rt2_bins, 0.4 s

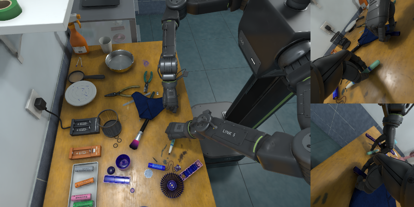R 429 99 9, 1 1 -100, -1 100 1, 5, tips 15 25 91, 16 48 91, 5 37 53, -8 35 47, -18 35 43. L 441 233 22, 1 -1 -100, -90 44 -1, 7, tips 13 -28 104, 20 -47 105, 5 -47 105, -8 -35 48, -18 -34 43. Camera 560 514 721, -7 -53 -84, -99 11 1

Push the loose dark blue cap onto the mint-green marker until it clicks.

0 147 138 158 162 122 127 255 128 129 127 128 129 129 128 128 128 127 129 127 128 128 128 122 119 155 109 112 84 255 128 128 128 128 128 128 128 128 128 128 128 128 128 128 128
